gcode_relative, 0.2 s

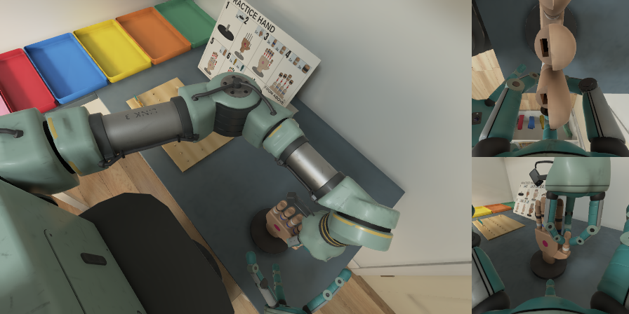R 357 -147 164, 76 64 0, 56 -66 -50, 142, tips 0 -109 127, 96 55 129, -96 55 129. L 418 -145 138, 0 0 -100, 86 51 0, 11, tips 0 13 145, 11 -6 146, -13 -8 145. Base. Camera 199 -54 690, 38 29 -88, 75 -65 11

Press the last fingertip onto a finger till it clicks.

T2 G91 G1 X0.0 Y0.0 Z0.0 A0.0 B0.0 C0.0 S11.9
T2 M100 (thumb) 2.0 14.7 6.9
T2 M100 (index) 16.4 -8.4 8.6
T2 M100 (middle) -21.4 -11.2 13.0
